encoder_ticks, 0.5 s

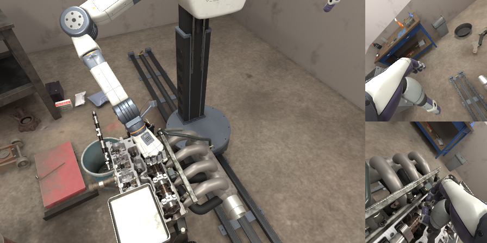R joints 4 71 -42 89 80 -18 -18, 434 -443 738, 0 0 -100, 93 37 0, 6, tips 17 32 106, 18 63 108, 6 43 73, -10 40 65, -22 40 58. L joints 88 3 -49 77 40 -110 50, 625 -13 1258, 0 0 -100, -100 0 0, 96, tips 15 12 123, 21 -106 124, 4 -106 125, -13 -107 122, -28 -104 102. Torso joints 751. Base. Camera 920 -562 1474, -61 29 -74, 44 90 -1
2088,2853,1572,3062,2960,1844,1838,6,17,32,106,18,63,108,6,43,73,-10,40,65,-22,40,58,3053,2082,1493,2923,2505,801,2615,96,15,12,123,21,-106,124,4,-106,125,-13,-107,122,-28,-104,102,751,0,0,2048

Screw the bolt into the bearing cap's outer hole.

2101,2778,1681,2941,3271,1597,1243,7,17,32,106,17,63,108,6,43,74,-10,40,65,-21,39,60,3052,2081,1493,2920,2505,803,2614,96,15,12,123,21,-106,124,4,-106,125,-13,-107,122,-28,-104,102,751,0,0,2048
